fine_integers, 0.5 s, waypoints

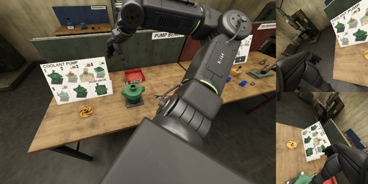R 407 -339 385, 0 0 -100, 100 0 0, 81, tips 13 -10 103, 18 89 104, 3 89 105, -11 90 102, -24 88 86. L 559 102 305, 0 0 -100, -100 0 0, 81, tips 13 10 103, 18 -89 104, 3 -90 105, -11 -90 102, -24 -88 86. Base. Head -56 48. Camera 98 -67 598, 38 -56 -74, -83 -56 0
40684,-33915,38515,-22196,-22195,5,8060,1254,-1029,10331,1775,8900,10427,331,8948,10526,-1055,8991,10218,-2367,8784,8576,55884,10243,30541,22214,-22211,-40,8060,1264,1034,10330,1775,-8906,10425,332,-8956,10524,-1056,-9010,10210,-2368,-8789,8573,0,0,0,-9704,8300

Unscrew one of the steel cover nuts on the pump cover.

36218,-44754,24523,-24022,-20888,-468,8060,1253,-1026,10332,1776,8898,10428,330,8947,10526,-1056,8989,10218,-2368,8783,8577,55862,10216,30555,22210,-22207,-54,8060,1264,1034,10330,1775,-8906,10425,332,-8956,10524,-1056,-9010,10210,-2368,-8789,8573,-1,3,2,-9685,8296
